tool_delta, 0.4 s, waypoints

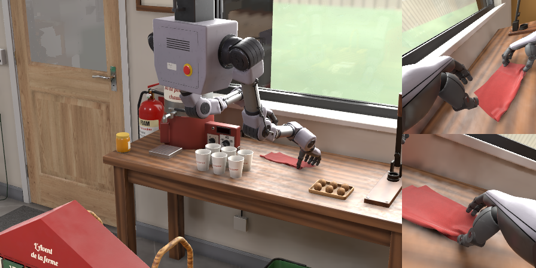R 465 1031 2628, -20 94 29, 66 -9 75, 59, tips 16 9 124, 24 83 125, 5 84 126, -14 84 122, -36 84 109. L 318 922 2790, 21 96 -19, -94 14 -31, 44, tips 15 -17 124, 23 -76 125, 5 -76 125, -13 -77 122, -34 -77 109. Base. Camera 1850, 0 32 95, 100 1 0

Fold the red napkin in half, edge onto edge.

R500492503501500500507t499495500i500504500m500504500r500504500l500502500 L500501500500500500499t500500500i500500500m500500500r500500500l500500500
